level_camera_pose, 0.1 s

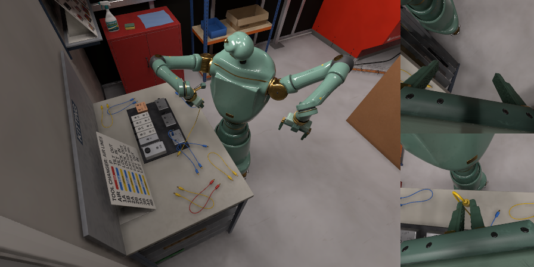R 5 913 889, 41 86 31, 63 -2 -77, 12. L 476 902 681, 4 99 13, 86 3 -51, 110. Base. Camera 2020, 0 80 60, 100 0 0
R501728472541586531563498423012 L619726420504599513586503449110 B500500500

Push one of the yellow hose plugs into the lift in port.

R498729488547581537563499422000 L619726420505599513586503449110
